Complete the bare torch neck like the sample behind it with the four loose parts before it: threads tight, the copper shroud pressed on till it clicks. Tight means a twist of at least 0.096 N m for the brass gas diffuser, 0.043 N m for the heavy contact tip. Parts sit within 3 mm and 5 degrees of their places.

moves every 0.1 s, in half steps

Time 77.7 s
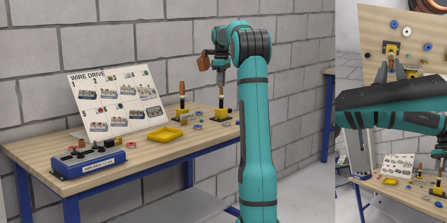C514 R563584694500600500458500409021

R500496498500358500500
R500496498500358500500
R499496496500360500500
R499498496500382500500
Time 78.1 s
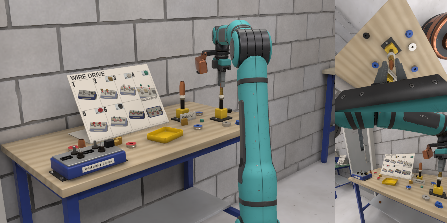C514 R563584694500600500533500406021

R500498498500410500500
R500498498500446500500
hold
hold
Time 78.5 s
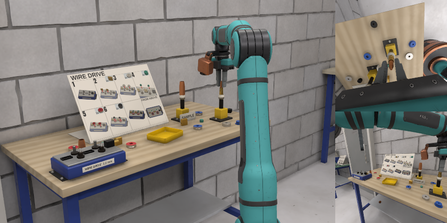C514 R563584694500600500568500426021

R497496496500498500479
hold
hold
hold
hold
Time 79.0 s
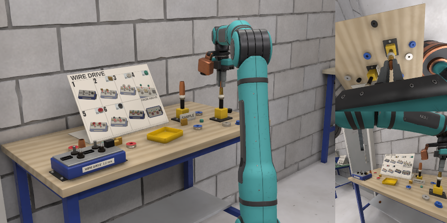C514 R563584694500600500568500427010

hold
R499496496500524500500
R499496496500550500500
R499496496500588500500
R498496498500616500500
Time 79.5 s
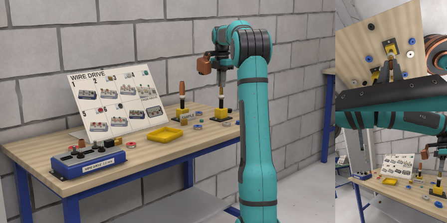C514 R563584694500600500552500414010

R498496498500636500500
R498496498500646500500
R498496498500648500500
R498496498500648500500
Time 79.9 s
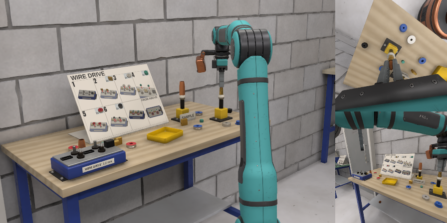C514 R563584694500600500479500402010

R498496498500648500500
R498496498500650500500
R498496498500650500500
R498496500500650500500
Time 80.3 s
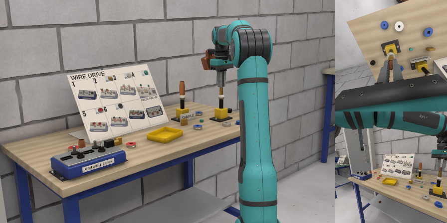C514 R563584694500600500415500448010

R498496500500648500500
R498496500500648500500
R500496500500648500500
R500496500500650500500
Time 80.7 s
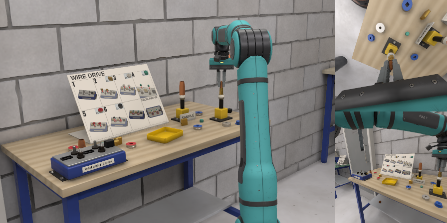C514 R562584694500600500403500525010

R500496500500650500500
R500496500502650500500
R500496500502650500500
R500496500502648500500
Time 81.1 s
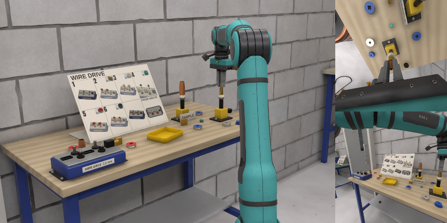C514 R562584694500600500452500588010

R500496500500648500500
R500496498500648500500
R502496498500650498500
R502496498500650498500
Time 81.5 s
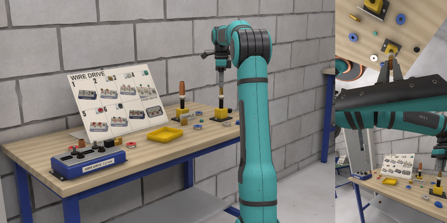C514 R562584694500600500530500596010

R502496498500650498500
R502496498500644500500
R502496498500622500500
R500494498500592500510
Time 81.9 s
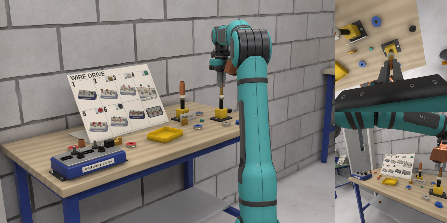C514 R562584694500600500588500547010

R500494498500556498500
hold
R499498496
R499498496500496500500
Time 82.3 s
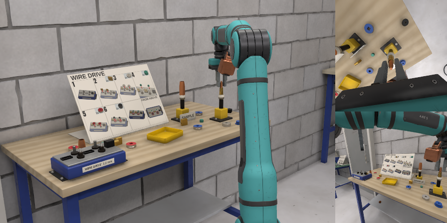C514 R563584694501600500597499524020

R499498496500458500500
R500496498500414500500
R500498498500378500500
R500498498500362500500
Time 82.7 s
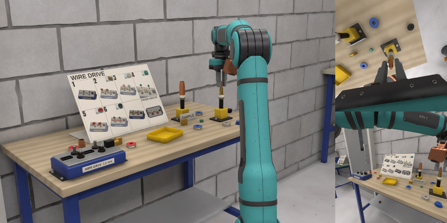C514 R563584694501600500583500555020

R500498498500358500500
R498496498500358500500
R498496498500356500500
R497496496500356500500
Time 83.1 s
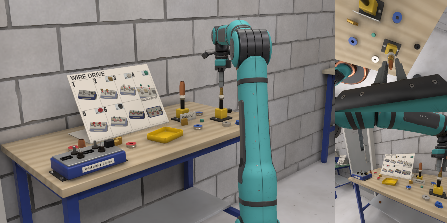C514 R563584694500600500521500598020

R499498496500356500500
R499498496502356500500
R500498498502356502500
R500496498502356502500
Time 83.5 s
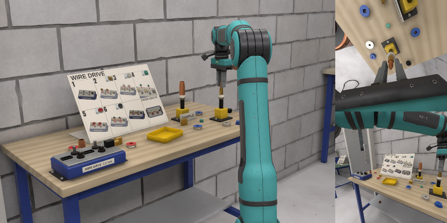C514 R563584694500600500446500584020

R500496498500356500500
R499496496500356500500
R499498496500356500500
R499498496500358500500
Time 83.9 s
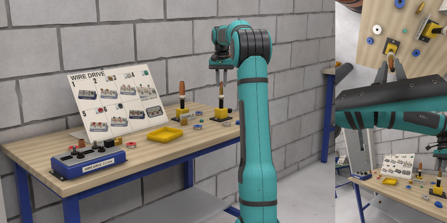C514 R563584694500600500402500521020

R500496498500358502500
R498496498500356502500
R498496498500356502500
R499498496500356500500
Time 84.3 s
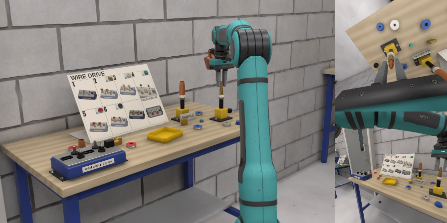C514 R563584694499600500416499446020

R499498496500356500500
R499498496500356500500
R500496498500356500500
R500496498500356502500
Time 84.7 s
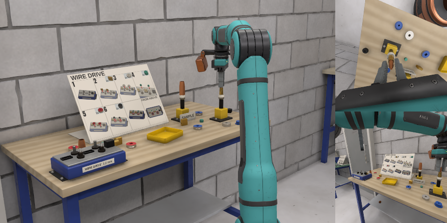C514 R563584694500600500478500402020

R500496498500356500500
R500498498500362500500
R500498498500382500500
R499498496500410500500
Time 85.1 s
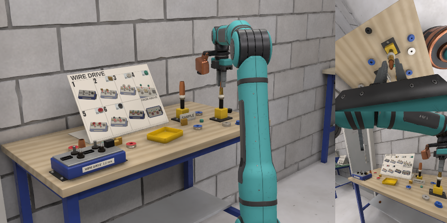C514 R563584694500600500550500414020

R499496496500446500500
hold
hold
R498498498500498500480
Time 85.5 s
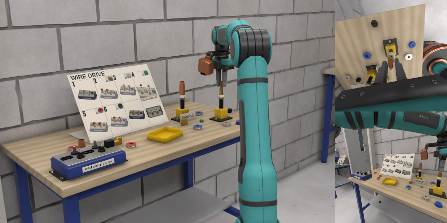C514 R563584694500600500569500428020

hold
hold
R500498498
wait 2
R500498498500524500500
